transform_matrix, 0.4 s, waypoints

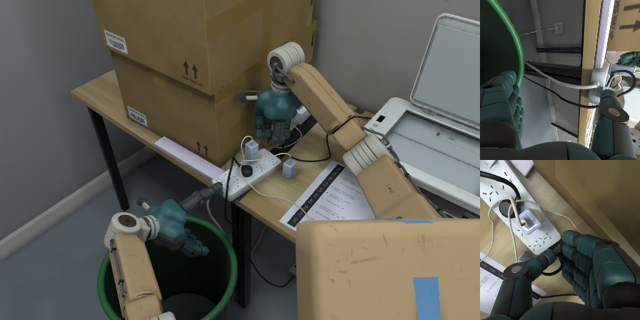R 604 -559 831, 8 1 -100, 71 -70 5, 10, tips 0 -21 181, 43 15 184, 14 15 184, -14 15 184, -43 15 184. L 624 -264 711, -11 -85 -51, -6 -51 86, 156, tips 0 96 181, 43 -93 183, 14 -93 183, -14 -93 183, -43 -93 183. Camera 67 213 1632, 47 -54 -69, -76 -65 -1
right matrix: 0.701 0.709 0.080 0.604 0.711 -0.704 0.007 -0.559 0.061 0.052 -0.997 0.831; gripper: 0.010; thumb: 0.000 -0.021 0.181; index: 0.043 0.015 0.184; middle: 0.014 0.015 0.184; ring: -0.014 0.015 0.184; little: -0.043 0.015 0.184
left matrix: 0.992 -0.063 -0.109 0.624 -0.126 -0.508 -0.852 -0.264 -0.002 0.859 -0.512 0.711; gripper: 0.156; thumb: 0.000 0.096 0.181; index: 0.043 -0.093 0.183; middle: 0.014 -0.093 0.183; ring: -0.014 -0.093 0.183; little: -0.043 -0.093 0.183

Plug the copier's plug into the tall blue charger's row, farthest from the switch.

right matrix: 0.653 0.749 0.107 0.602 0.755 -0.656 -0.013 -0.544 0.060 0.090 -0.994 0.837; gripper: 0.000; thumb: 0.000 -0.014 0.179; index: 0.043 0.013 0.183; middle: 0.014 0.013 0.183; ring: -0.014 0.013 0.183; little: -0.043 0.013 0.183
left matrix: 0.992 -0.063 -0.109 0.625 -0.126 -0.512 -0.850 -0.264 -0.002 0.857 -0.516 0.711; thumb: 0.000 0.094 0.181
